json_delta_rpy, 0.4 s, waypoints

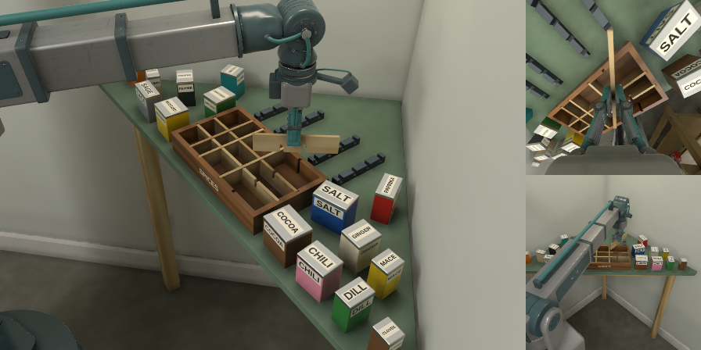R 730 232 122, 0 0 -100, 10 -100 0, 5. Camera 782 -543 711, -11 74 -66, 99 14 0

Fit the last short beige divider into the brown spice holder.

{"arm": {"position": {"x": -37.7, "y": -28.9, "z": -0.7}, "rotation": {"roll": -0.4, "pitch": 0.0, "yaw": 31.2}, "grip": 0.00}}
